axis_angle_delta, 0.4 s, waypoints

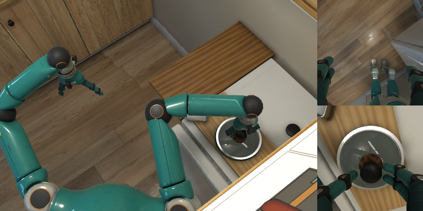R 415 -432 945, 0 0 -100, 39 -92 0, 45, tips 0 -32 145, 12 31 146, -12 31 147. L 495 184 1065, 0 0 -100, 0 -100 0, 126, tips 0 75 145, 12 -74 147, -12 -74 147. Base. Camera -41 -253 2141, 42 11 -90, 10 -99 -8

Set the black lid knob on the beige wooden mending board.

right position: 0.1 0.0 0.0; rotation: 0.00 0.00 -1.00 52.5; gripper: 4.6; thumb: 0.0 0.0 0.0; index: 0.0 0.0 0.0; middle: 0.0 0.1 0.0
left position: 0.0 0.0 -0.1; rotation: 0.30 0.93 0.21 0.1
base: 0.0 0.0 0.0
